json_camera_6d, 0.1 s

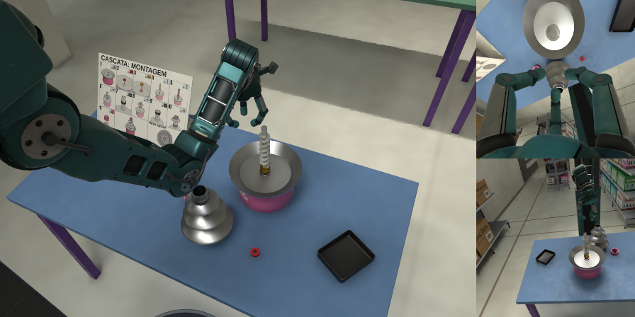R 17 -104 997, 7 66 75, 3 75 -66, 37, tips 0 -28 152, 23 13 151, -22 13 151. Camera 1781, -7 -65 -75
{"arm": {"position": [0.017, -0.104, 0.997], "rotation": [0.997, -0.070, -0.026, 0.035, 0.748, -0.663], "gripper": 0.037, "thumb": [0.000, -0.028, 0.152], "index": [0.023, 0.013, 0.151], "middle": [-0.022, 0.013, 0.151]}}

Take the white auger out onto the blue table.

{"arm": {"position": [0.053, -0.122, 1.017], "rotation": [0.995, -0.101, -0.010, 0.069, 0.746, -0.662], "gripper": 0.015, "thumb": [0.000, -0.014, 0.147], "index": [0.006, 0.003, 0.143], "middle": [-0.005, 0.003, 0.143]}}
